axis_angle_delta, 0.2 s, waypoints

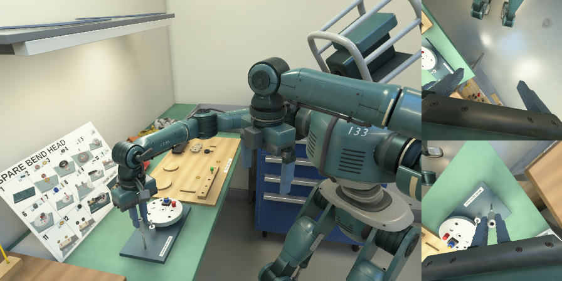R 627 -216 120, 0 0 -100, 97 25 0, 16. L 414 47 327, 0 0 -100, 0 100 0, 110. Base. Camera 779 442 662, -46 -78 -43, -85 53 -4

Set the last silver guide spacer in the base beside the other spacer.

right position: -0.1 0.0 -0.6; gripper: 0.0
